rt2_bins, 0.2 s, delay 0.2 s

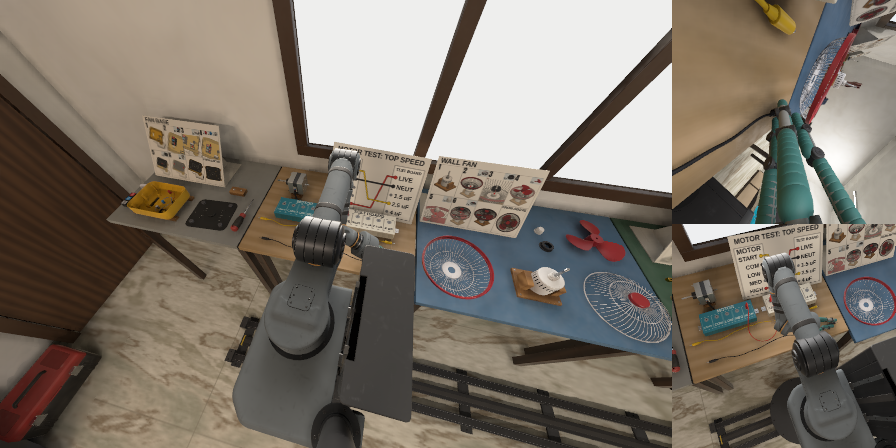R -198 -342 27, -84 1 -54, -28 -86 42, 23. Base. Head -77 54. Camera -44 98 858, 13 -57 -81, -98 -22 0

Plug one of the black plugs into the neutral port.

0 128 129 127 128 128 128 210 128 128 128 128 128
